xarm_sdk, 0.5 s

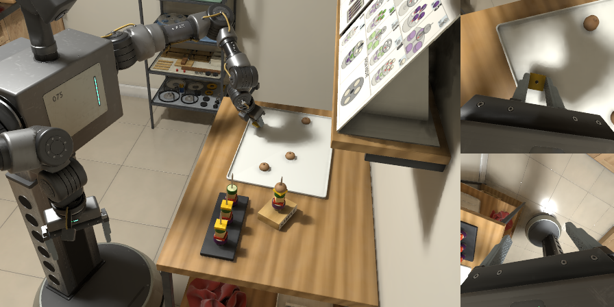R 403 -309 224, 0 0 -100, -57 -82 0, 110. L 432 599 33, 17 52 -84, 95 -30 0, 31. Base. Camera 1005 -741 1053, -35 69 -63, 88 48 3
right.set_servo_cartesian([402.7, -308.8, 223.8, -180.0, 0.1, -34.9])
right.set_gripper_position(850)
left.set_servo_cartesian([431.8, 598.8, 33.5, 179.8, -32.9, 72.5])
left.set_gripper_position(238)
base.move(0.0, 0.0, 0.0)

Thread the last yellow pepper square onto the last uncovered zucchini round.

right.set_servo_cartesian([402.4, -309.4, 223.7, -179.9, 0.1, -34.9])
left.set_servo_cartesian([451.4, 506.6, 85.8, 180.1, -32.8, 60.6])
left.set_gripper_position(162)
